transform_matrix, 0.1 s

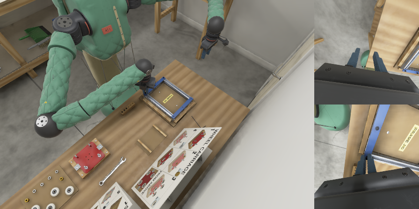R 574 -144 77, 0 0 -100, 87 49 0, 7. L 692 271 152, -1 0 -100, -1 -100 0, 40. Base. Camera 1018 -549 974, -32 37 -87, 74 67 2
right matrix: -0.491 0.871 0.001 0.574 0.871 0.491 -0.001 -0.144 -0.001 0.000 -1.000 0.077; gripper: 0.007
left matrix: 1.000 -0.007 -0.006 0.692 -0.007 -1.000 -0.002 0.271 -0.006 0.002 -1.000 0.152; gripper: 0.040
base: 0.000 0.000 0.000

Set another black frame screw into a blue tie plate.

right matrix: -0.491 0.871 0.002 0.574 0.871 0.491 0.000 -0.144 -0.001 0.002 -1.000 0.073; gripper: 0.000
left matrix: 1.000 -0.007 -0.005 0.691 -0.007 -1.000 0.000 0.271 -0.005 0.000 -1.000 0.152
